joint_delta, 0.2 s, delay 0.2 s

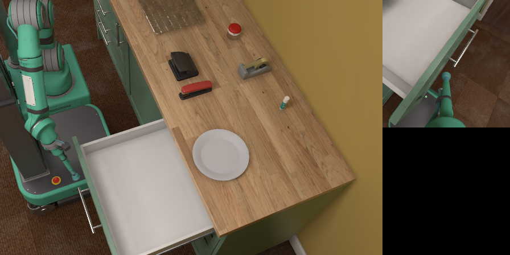R joints 108 -15 48 111 40 28 71, 17 -442 797, 20 -37 -91, -74 -66 11, 40. Torso joints 480. Camera 9 -1203 2485, 28 42 -87, 91 -40 10

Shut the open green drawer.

R497495518496523486486500
